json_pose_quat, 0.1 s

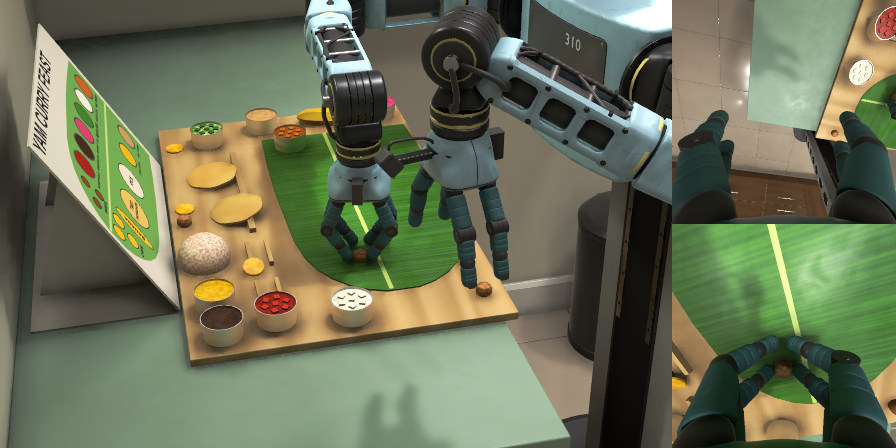R 429 13 31, 0 0 -100, -91 42 0, 7, tips 19 -12 130, 19 11 129, -19 17 131, -19 -18 131. L 440 322 212, 0 0 -100, 0 -100 0, 112, tips 19 66 131, 19 -66 131, -19 -66 131, -19 66 131. Base. Camera 911 1238 843, -29 -81 -51, -93 36 -3
{"right": {"position": [0.429, 0.013, 0.031], "rotation": [0.000, 0.538, -0.843, 0.001], "gripper": 0.007, "thumb": [0.019, -0.012, 0.130], "index": [0.019, 0.011, 0.129], "middle": [-0.019, 0.017, 0.131], "ring": [-0.019, -0.018, 0.131]}, "left": {"position": [0.440, 0.322, 0.212], "rotation": [0.001, 1.000, 0.000, -0.001], "gripper": 0.112, "thumb": [0.019, 0.066, 0.131], "index": [0.019, -0.066, 0.131], "middle": [-0.019, -0.066, 0.131], "ring": [-0.019, 0.066, 0.131]}, "base": [0.000, 0.000, 0.000]}

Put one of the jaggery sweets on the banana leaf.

{"right": {"position": [0.431, 0.016, 0.054], "gripper": 0.030, "thumb": [0.019, -0.023, 0.131], "index": [0.019, 0.023, 0.131], "middle": [-0.019, 0.025, 0.131], "ring": [-0.019, -0.025, 0.131]}, "left": {"rotation": [0.000, 1.000, 0.000, -0.001]}}
